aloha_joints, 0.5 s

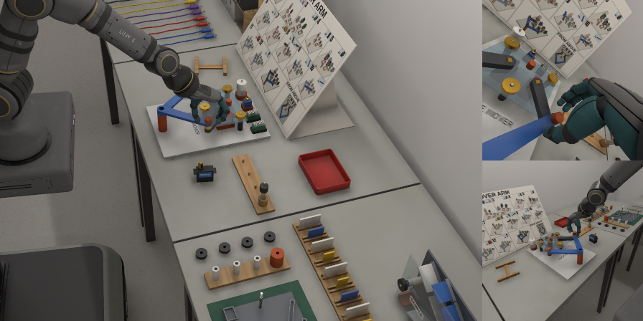R joints 15 16 17 121 -35 8 34, 506 21 90, 0 0 -100, 100 0 0, 37, tips 13 14 105, 18 64 105, 3 64 105. Torso joints 495. Camera 353 -1159 1134, 14 69 -71, 99 -16 4
[0.258, 0.275, 0.302, 2.114, -0.619, 0.146, 0.591, 0.46, 0.013, 0.014, 0.105, 0.018, 0.064, 0.105, 0.003, 0.064, 0.105, 0.495]

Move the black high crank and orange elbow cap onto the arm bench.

[0.251, 0.276, 0.295, 2.114, -0.623, 0.144, 0.597, 0.35, 0.013, 0.019, 0.105, 0.018, 0.060, 0.105, 0.003, 0.059, 0.105, 0.495]
